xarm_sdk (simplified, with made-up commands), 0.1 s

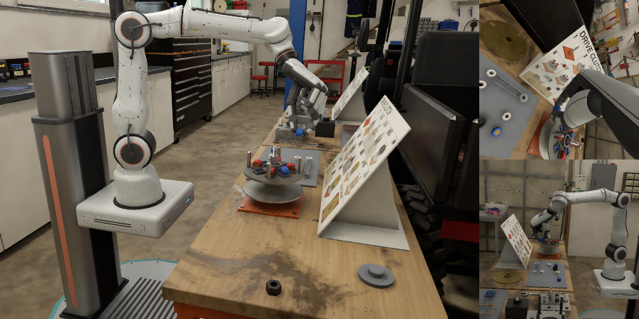R 572 69 166, -13 -36 -92, 99 -10 -10, 3, tips 21 49 176, 22 83 178, 9 63 89, -15 60 80, -32 59 72. Base. Camera 647 -954 419, -23 91 -33, 97 25 1
arm.set_servo_cartesian([572.3, 69.4, 165.5, -173.8, 21.7, 86.6])
arm.set_gripper_position(16)
arm.move_thumb(20.9, 49.1, 176.5)
arm.move_index(22.4, 82.8, 178.2)
arm.move_middle(9.3, 63.3, 89.1)
arm.move_ring(-14.6, 60.3, 79.7)
arm.move_little(-31.7, 59.0, 71.9)
base.move(0.0, 0.0, 0.0)

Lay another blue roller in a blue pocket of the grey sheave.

arm.set_servo_cartesian([570.3, 47.4, 167.3, -174.7, 24.8, 77.3])
arm.set_gripper_position(0)
arm.move_thumb(22.2, 62.6, 172.7)
arm.move_index(24.3, 69.9, 174.2)
arm.move_middle(9.3, 63.3, 88.9)
arm.move_ring(-14.8, 60.6, 79.6)
arm.move_little(-31.2, 59.0, 71.8)
base.move(0.1, 0.1, 0.0)
